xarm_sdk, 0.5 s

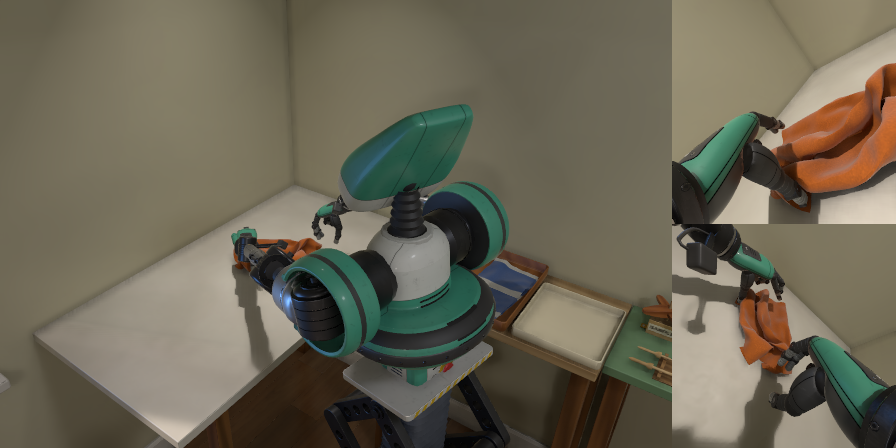R 559 -260 97, 0 0 -100, 96 27 0, 42, tips 15 18 125, 24 75 125, 6 75 125, -10 40 66, -21 39 59. L 726 -85 38, 37 -22 -90, -77 47 -43, 96, tips 15 12 123, 24 -105 125, 6 -106 125, -10 -40 66, -21 -40 59. Base. Camera -599 767 1072, 63 -58 -51, -68 -74 0
right.set_servo_cartesian([558.6, -260.2, 97.2, -180.0, 0.1, 105.5])
right.set_gripper_position(370)
right.move_thumb(15.1, 18.2, 124.6)
right.move_index(24.0, 74.9, 125.1)
right.move_middle(6.2, 75.0, 125.0)
right.move_ring(-9.8, 40.1, 66.4)
right.move_little(-20.9, 39.3, 59.5)
left.set_servo_cartesian([725.8, -85.4, 38.1, -154.2, 0.3, -121.6])
left.set_gripper_position(850)
left.move_thumb(14.8, 12.1, 122.9)
left.move_index(23.8, -105.0, 124.6)
left.move_middle(6.3, -105.9, 125.3)
left.move_ring(-9.8, -40.3, 66.0)
left.move_little(-21.4, -39.5, 59.3)
base.move(0.0, 0.0, 0.0)

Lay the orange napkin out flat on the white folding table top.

right.set_servo_cartesian([558.8, -260.1, 97.1, -180.0, 0.1, 105.5])
right.set_gripper_position(372)
right.move_thumb(15.2, 18.0, 124.6)
right.move_index(24.0, 75.0, 125.0)
right.move_middle(6.2, 75.1, 124.9)
right.move_ring(-9.8, 40.1, 66.8)
right.move_little(-20.6, 39.3, 59.5)
left.set_servo_cartesian([712.9, -77.9, 31.9, -154.7, 0.1, -121.6])
left.set_gripper_position(846)
left.move_thumb(15.0, 13.7, 122.3)
left.move_index(23.8, -106.1, 124.4)
left.move_middle(6.3, -106.1, 125.3)
left.move_ring(-9.8, -40.5, 66.7)
left.move_little(-21.2, -39.5, 60.0)
base.move(0.2, 0.1, 0.0)
